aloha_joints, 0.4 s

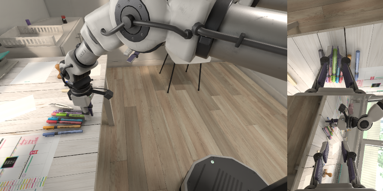R joints 101 -9 46 77 -73 -31, 709 46 938, -3 93 -37, 2 37 93, 30. L joints 101 5 53 -3 -46 31, 711 303 781, 4 2 -100, -55 83 0, 10. Torso joints 633. Camera 314 480 1234, 43 -60 -67, -80 -60 2
[1.766, 0.083, 0.918, -0.051, -0.802, 0.536, 0.10, 1.755, -0.150, 0.809, 1.344, -1.272, -0.546, 0.32, 0.633]

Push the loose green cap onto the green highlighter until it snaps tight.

[1.730, 0.082, 0.890, -0.045, -0.790, 0.534, 0.06, 1.753, -0.149, 0.803, 1.343, -1.274, -0.543, 0.32, 0.633]
